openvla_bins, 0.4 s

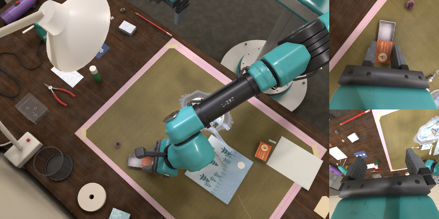R 6 -280 795, 0 36 93, 70 66 -26, 94. L -41 157 876, -62 27 74, 14 -89 44, 36. Camera 899, 0 -36 -93

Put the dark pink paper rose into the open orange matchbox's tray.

128 128 128 128 128 128 255 131 111 133 128 133 140 81
